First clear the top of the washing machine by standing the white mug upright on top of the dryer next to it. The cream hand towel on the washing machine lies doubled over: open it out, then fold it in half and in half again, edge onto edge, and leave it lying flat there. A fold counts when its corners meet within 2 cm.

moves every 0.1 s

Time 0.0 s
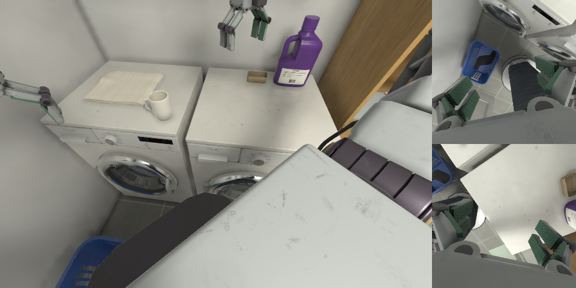C551 R519546385501600500580499561112e600505328 L404558307500600499580500560112e365516215

R500498498 L500499498
hold
R501499499
R502499500
R503499500501501501500
R504499500
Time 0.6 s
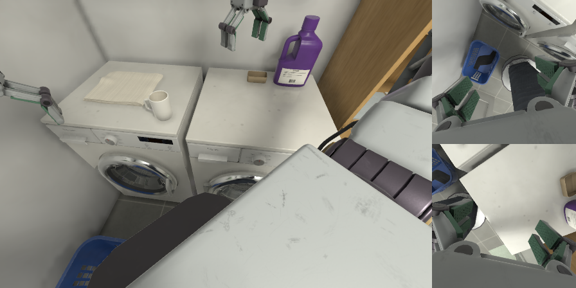C551 R520546386500600501580500560112e601506327 L404558307500600499580500560112e365516215

R505500501500501501500
R506500502500501502500e502501499
R508500502501502502500
R509501502501502502500
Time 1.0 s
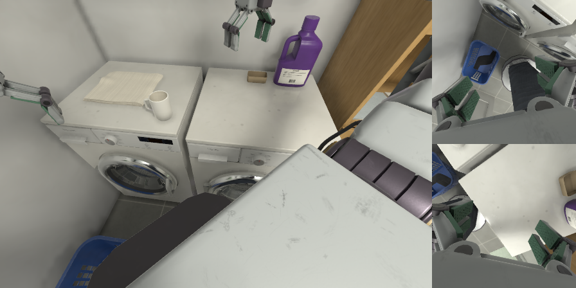C551 R523547387497600501581501558112e604509327 L404558307500600499580500560112e365516215

R509502503501502502500
R509502504501502502500e505505498
R509503504501502502500e505504497
R510504504501502503500e506508498
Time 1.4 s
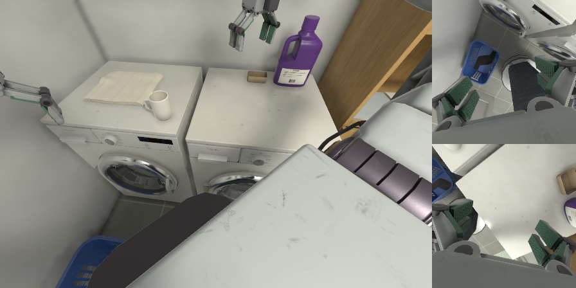C551 R527548390494600503583504556112e607512326 L404558307500600499580500560112e365516215

R510505504501502503500e507510499
R509505504501502503500e507512500 L500498499
R508506504501502503500e506512500
R508508504501501504500e506513500
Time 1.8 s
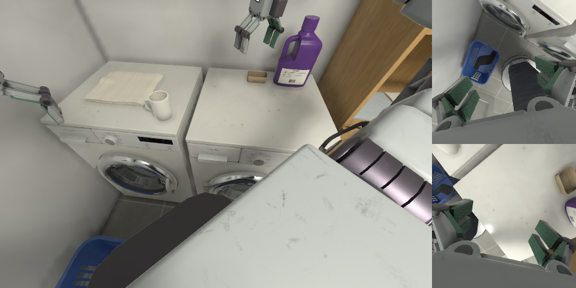C551 R531552392489599504584507554112e611519325 L404558307500600499580500560112e365516216

R506509504501501504500
R505509504501501504500
R503510504500501504500
R501511503500500504500
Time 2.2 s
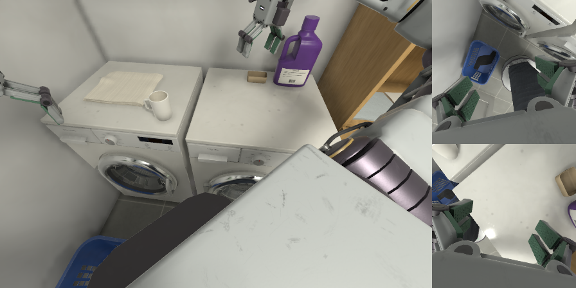C551 R533556395482598505584513552112e614527325 L404558307500600499580500560112e365516215

R499511503501500504500
R497511502501500504500
R495512502501499504500e500518505
R492512502501498504500e498522508
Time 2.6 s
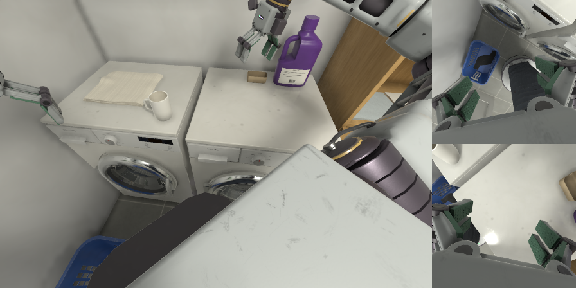C551 R532562397476597506583518553112e615534326 L404558307500600499580500560112e365516215

R489511501501498504500e497523509
R487511501501498504500e496524510
R484510500502497504500e493523512
R481509499502496503500e491524513
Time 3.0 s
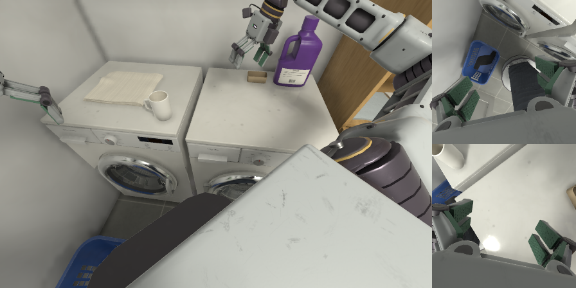C551 R526567399470595506580522556112e614542329 L404558307500600499580500560112e365516215

R478508499502496503500e489524514
R476507499502496504500e488521513 Le501499502
R475506498502495504500e488520513
R471503497503495503500e486518515
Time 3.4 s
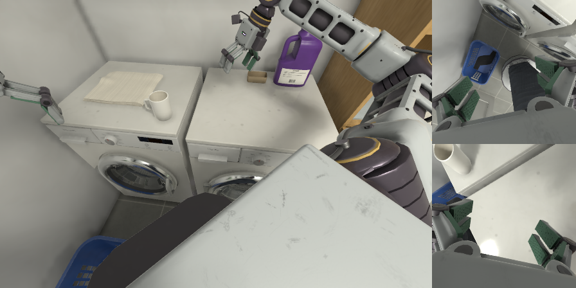C551 R516571399464593506574524562112e610551334 L404558307500600499580500560112e365515215

R470502496503495503500e485514514
R470500495504494503500e485512513
R471500494504494502500e484511513
R470498494504494502500e482509514
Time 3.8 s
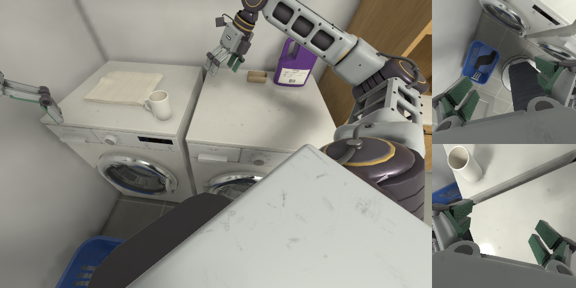C551 R503573398461592508568523570112e603555340 L404558307500600499580500560112e365515215

R469497493504494502500e481507514
R469496492504494502500e480506514
R470495492505494502500e480505513
R471494491505494501500e481503512
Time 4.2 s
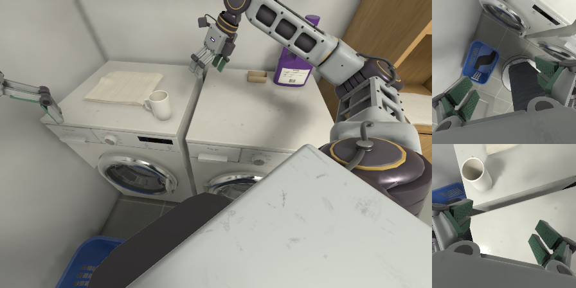C551 R490572395458590509561520577112e596558346 L404558307500600499580500560112e366515215

R472493490505494501500e482500511
R473493490505494501500e481500511
R474493490505495501500e483498510
R475492490505495501500e484497509
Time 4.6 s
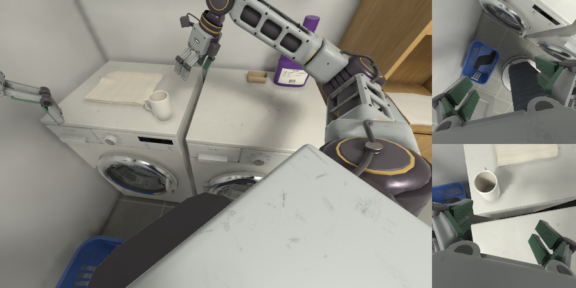C551 R478570392456589512554515583112e589557350 L404558307500600499580500560112e366515215

R477491490505495501500e482497509
R479492490505495500500e484496508
R481493490505495500500e485495507
R482492490504496500500e484496507
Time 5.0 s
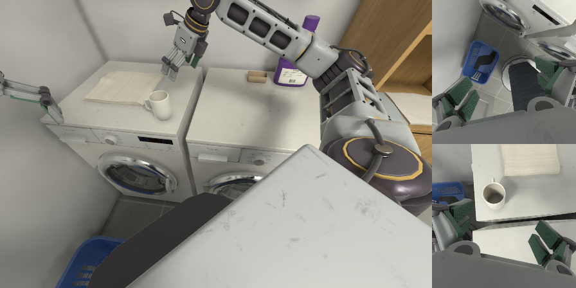C551 R468567388455588515547509588112e583555353 L404558307500600499580500560112e366515215

R483492491504497500500e486497506
R485493492504497500500e488497505
R487494492503497500500e491495504
R489495493503497500500e490497504
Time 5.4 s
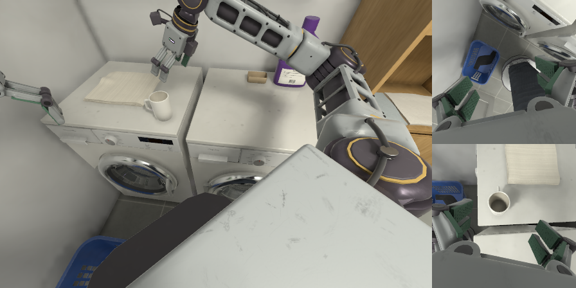C551 R461565385455587518543504590112e578553355 L404558307500600499580500560112e366515215

R491495494503497500500e492498503
R492495495502498500500e492496503
R494496495502499500500
R496497496501499500500
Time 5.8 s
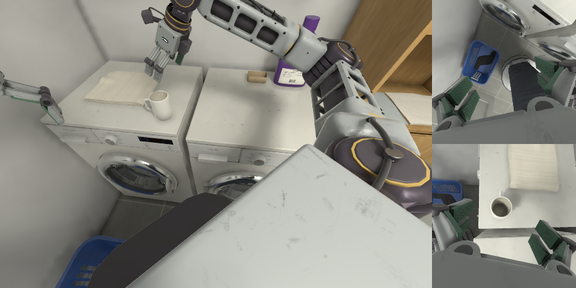C551 R458563383454587519540501592112e575551356 L404558307500600499580500560112e366515215

R498497497501499500500
R499498498
hold
hold
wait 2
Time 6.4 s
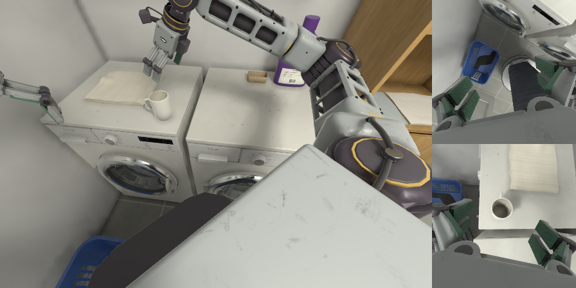C551 R457563383454587520539500592112e575551356 L404558307500600499580500560112e366515215

hold
R501497498
hold
R500497498
R500498498
hold
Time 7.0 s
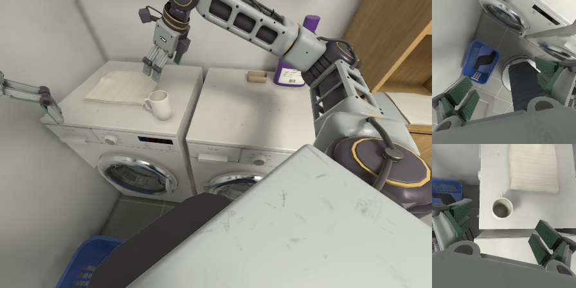C551 R457563383454587520539500592112e575551356 L404558307500600499580500560112e366515215

R500499499
R500504499e498505501 L500504498e499507502
R500511499e498513501 L500512498e499515502
R500519498e499519500 L500519499e500520502
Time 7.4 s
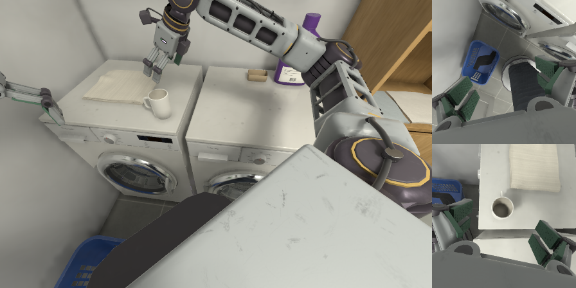C551 R457563383454587520539500592112e575550357 L404559307500600499580500560112e365515215

R500523499e499522500 L500523499e500523502
R500522499e499523500 L500523499e500523502
R500519498e498522501 L500520498e500522502
R500513498e497519501 L501513498e501519502
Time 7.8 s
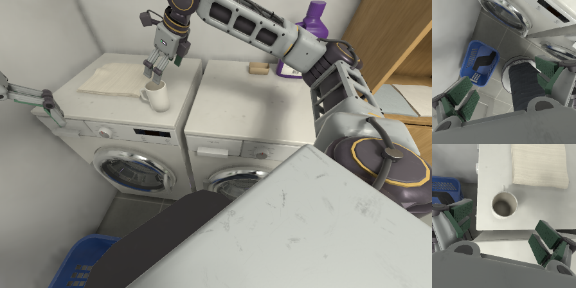C551 R457564383454587519539500592112e575550356 L404559307500600499580500560112e365515215

Re496512501 Le501511502
L500499499
hold
hold
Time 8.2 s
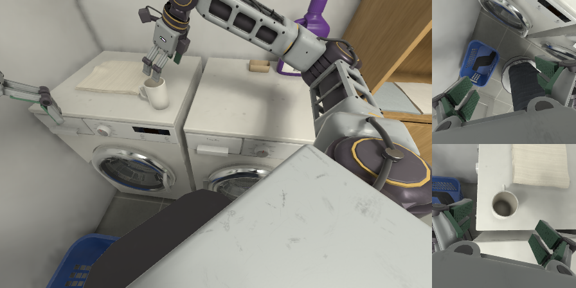C551 R457563383454587520539500592112e575551357 L404558307500600499580500560112e365516215

hold
R499504500
R496510501
R492518502
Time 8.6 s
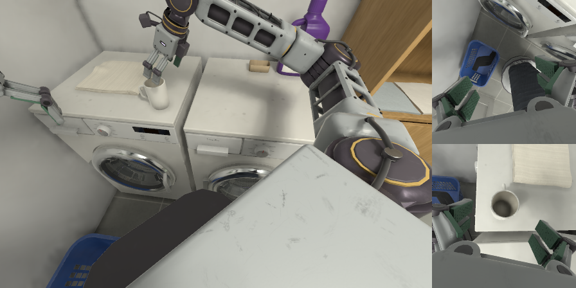C551 R456566383454587519539500592112e574552357 L404558307500600499580500560112e365516216

R489525503
R488529504
R487530504
R487528504
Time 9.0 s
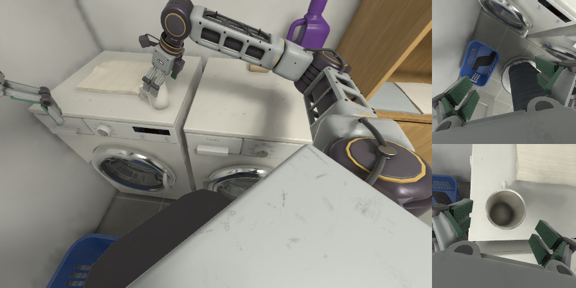C551 R450580386454587519539500592112e572557357 L404558307500600499580500560112e365516215

R488525504
R489522503
R490518503e491504502
R492513502
